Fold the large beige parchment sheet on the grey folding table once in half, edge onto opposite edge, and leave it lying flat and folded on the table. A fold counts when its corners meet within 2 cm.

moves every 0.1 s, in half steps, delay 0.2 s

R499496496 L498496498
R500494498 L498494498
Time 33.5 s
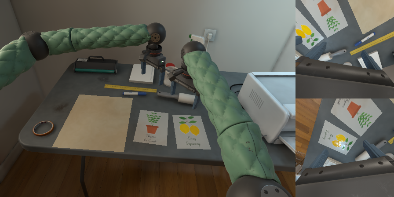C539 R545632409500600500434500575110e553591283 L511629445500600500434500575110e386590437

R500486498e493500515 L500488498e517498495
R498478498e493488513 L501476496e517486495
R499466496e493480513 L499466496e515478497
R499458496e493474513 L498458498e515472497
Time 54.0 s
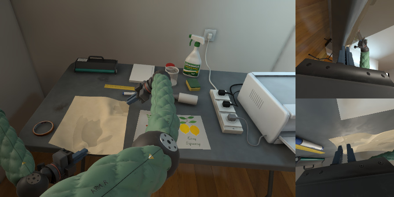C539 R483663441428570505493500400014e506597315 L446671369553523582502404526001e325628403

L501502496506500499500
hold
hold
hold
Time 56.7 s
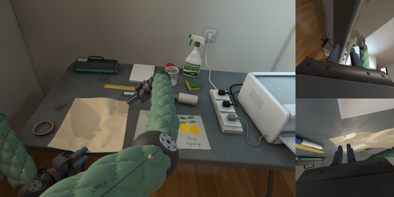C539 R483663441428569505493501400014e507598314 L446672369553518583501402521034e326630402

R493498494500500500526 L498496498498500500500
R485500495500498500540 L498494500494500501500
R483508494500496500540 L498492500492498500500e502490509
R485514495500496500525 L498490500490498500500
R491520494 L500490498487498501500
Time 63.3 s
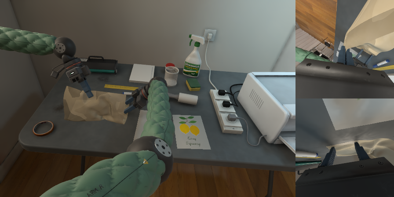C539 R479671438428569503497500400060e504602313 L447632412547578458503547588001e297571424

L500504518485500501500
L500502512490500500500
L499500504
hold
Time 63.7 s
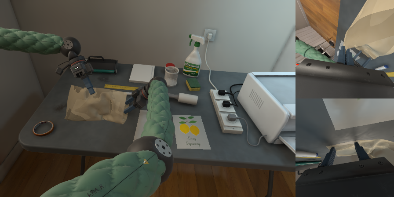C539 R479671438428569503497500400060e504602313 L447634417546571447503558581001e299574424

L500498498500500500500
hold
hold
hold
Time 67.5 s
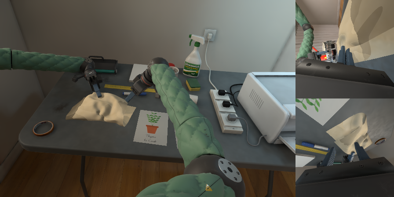C539 R486644426452586517445486418060e536589291 L448657441545533417501593538001e320597423

R454484464486530487500e505478507
R450488465486532487495e500482512
R452492467486532489500e492488519
R451496469486530489494e486488526
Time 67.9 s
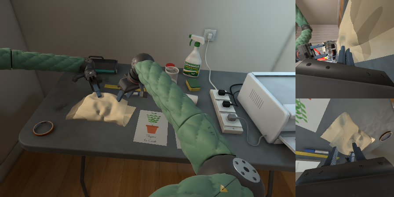C539 R475641418467592518423485438042e539584289 L448657441545533417501593538001e320597423

R451502471486530487500e482490529
R452504474486530487495e479492532
R455506478486532487500
R459512481486532487500
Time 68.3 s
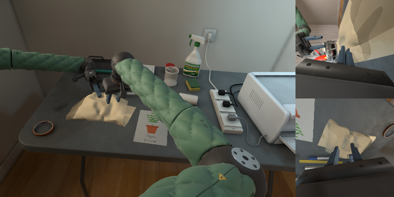C539 R466641413478596515411487456031e538581294 L448657441545533417501593538001e320597423

R462516484486532487500
R470520488486530487500
R473522490486530489500
R479526494486530489500
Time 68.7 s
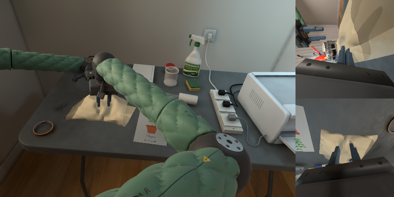C539 R457645409491599509402493480031e532580301 L448657441545533417501593538001e320597423

R487528495490522490500
R493524496495514493500
R496514497
R501502496500502500500
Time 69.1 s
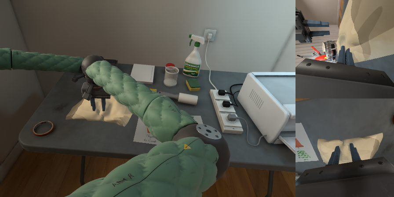C539 R453651409500600501400500499031e526582306 L448657441545533417501593538001e320597423

hold
hold
R511492504500490500500e494490511
R526486512500480500504
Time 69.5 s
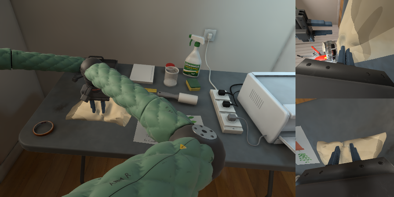C539 R453652408500600501400500502031e526583306 L448657441545533417501593538001e320597423

R539482516500470500500
R547482518500464500512
R551482521500462500500
R551484521500462498507
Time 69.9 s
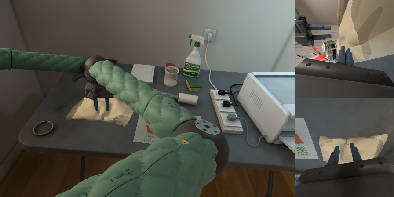C539 R459650412500600500401500484043e528578306 L448657441545533417501593538001e320597423

R547488520500464500500
R546492522500462500508e493484513
R543496521500462498500
R542500523502462498500
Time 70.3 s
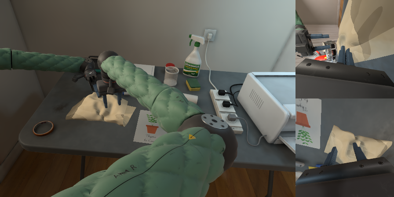C539 R471648417500600500410500457058e530574306 L448657441545533417501593538001e320597423

R541506521500462500500
R539508518500462500500
R535514518500462500500
R531520517502462500503
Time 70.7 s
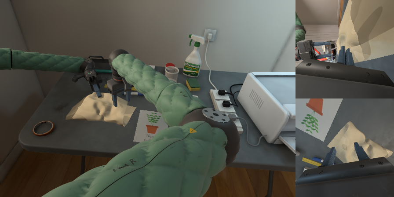C539 R480649422500600500426500433058e529572307 L448657441545533417501593538001e320597423

R528528514502462500500
R524534511500462498500e476512519
R520540510500462498500
R516542510500464500500
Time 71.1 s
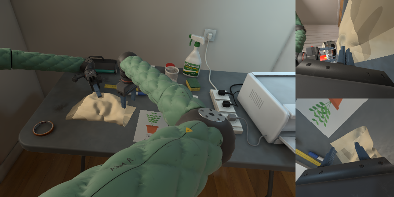C539 R486655426500600500448500414061e528574308 L448657441545533417501593538001e320597423

R511544504500476500500
R508542502502488498500
R504538499
R500532498500498500500
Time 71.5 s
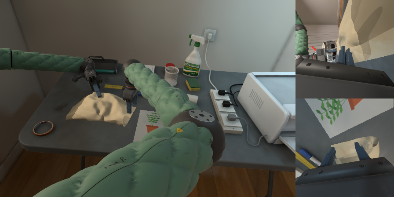C539 R490665428500600500468500405061e524578309 L448657441545533417501593538001e320597423

R500524498
R498518500
R496508501502496500500
R492500507502492500497e475502521
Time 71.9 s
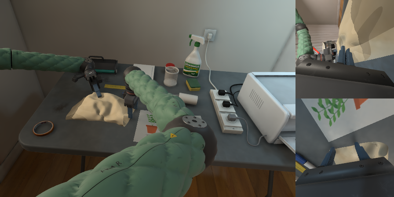C539 R490672428500600500470500405061e522582310 L448657441545533417501593538001e320597423

R487500514500486500509
R481500521500482498500
R479500522500478498500
R481500521502478500500
